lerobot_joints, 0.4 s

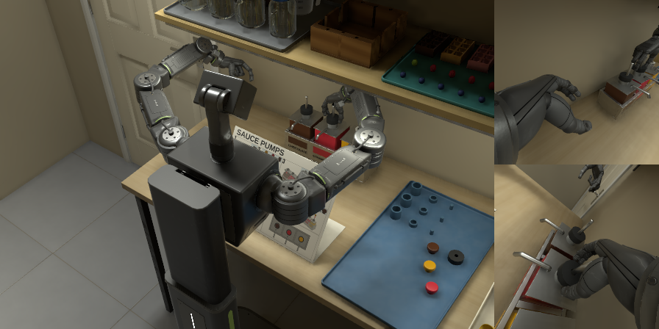R joints 91 16 -84 57 110 -66 -40, 626 -4 197, 0 0 -100, 23 97 0, 54, tips 12 6 104, 20 72 105, 6 72 105, -9 34 55, -18 32 50. L joints 100 66 -99 67 140 -63 -11, 580 359 243, -16 -62 -76, -97 26 0, 49, tips 13 -8 104, 20 -70 106, 5 -70 106, -8 -34 55, -18 -33 50. Torso joints 735. Base. Camera -767 -805 1391, 56 50 -66, 62 -78 -6
{"right_j1.pos": 90.6, "right_j2.pos": 16.5, "right_j3.pos": -84.2, "right_j4.pos": 57.0, "right_j5.pos": 110.1, "right_j6.pos": -65.6, "right_j7.pos": -39.9, "right_grip.pos": 67, "right_thumb_x.pos": 12.4, "right_thumb_y.pos": 5.9, "right_thumb_z.pos": 104.4, "right_index_x.pos": 20.2, "right_index_y.pos": 72.1, "right_index_z.pos": 105.1, "right_middle_x.pos": 5.7, "right_middle_y.pos": 72.3, "right_middle_z.pos": 105.4, "right_ring_x.pos": -8.7, "right_ring_y.pos": 34.0, "right_ring_z.pos": 55.3, "right_little_x.pos": -18.0, "right_little_y.pos": 32.4, "right_little_z.pos": 50.2, "left_j1.pos": 99.6, "left_j2.pos": 65.6, "left_j3.pos": -99.5, "left_j4.pos": 67.1, "left_j5.pos": 140.1, "left_j6.pos": -62.7, "left_j7.pos": -11.3, "left_grip.pos": 61, "left_thumb_x.pos": 12.6, "left_thumb_y.pos": -8.4, "left_thumb_z.pos": 104.5, "left_index_x.pos": 20.3, "left_index_y.pos": -69.7, "left_index_z.pos": 105.7, "left_middle_x.pos": 5.3, "left_middle_y.pos": -70.2, "left_middle_z.pos": 105.5, "left_ring_x.pos": -8.2, "left_ring_y.pos": -33.9, "left_ring_z.pos": 55.5, "left_little_x.pos": -17.8, "left_little_y.pos": -32.6, "left_little_z.pos": 49.9, "t1.pos": 734.7, "forward.pos": 0.0, "left.pos": 0.0, "turn_left.pos": 0.0}

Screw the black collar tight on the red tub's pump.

{"right_j1.pos": 90.5, "right_j2.pos": 16.4, "right_j3.pos": -84.2, "right_j4.pos": 56.8, "right_j5.pos": 110.1, "right_j6.pos": -65.6, "right_j7.pos": -40.2, "right_grip.pos": 57, "right_thumb_x.pos": 12.4, "right_thumb_y.pos": 11.0, "right_thumb_z.pos": 104.4, "right_index_x.pos": 20.2, "right_index_y.pos": 66.1, "right_index_z.pos": 105.1, "right_middle_x.pos": 5.7, "right_middle_y.pos": 67.3, "right_middle_z.pos": 105.4, "right_ring_x.pos": -8.8, "right_ring_y.pos": 33.8, "right_ring_z.pos": 54.5, "right_little_x.pos": -17.8, "right_little_y.pos": 32.4, "right_little_z.pos": 50.3, "left_j1.pos": 99.7, "left_j2.pos": 65.6, "left_j3.pos": -99.5, "left_j4.pos": 67.1, "left_j5.pos": 140.1, "left_j6.pos": -62.7, "left_j7.pos": -11.3, "left_grip.pos": 61, "left_thumb_x.pos": 12.9, "left_thumb_y.pos": -7.7, "left_thumb_z.pos": 104.5, "left_index_x.pos": 20.3, "left_index_y.pos": -69.5, "left_index_z.pos": 105.7, "left_middle_x.pos": 5.2, "left_middle_y.pos": -70.3, "left_middle_z.pos": 105.5, "left_ring_x.pos": -8.2, "left_ring_y.pos": -34.0, "left_ring_z.pos": 55.5, "left_little_x.pos": -17.5, "left_little_y.pos": -32.5, "left_little_z.pos": 49.8, "t1.pos": 734.7, "forward.pos": -0.1, "left.pos": 0.0, "turn_left.pos": 0.0}
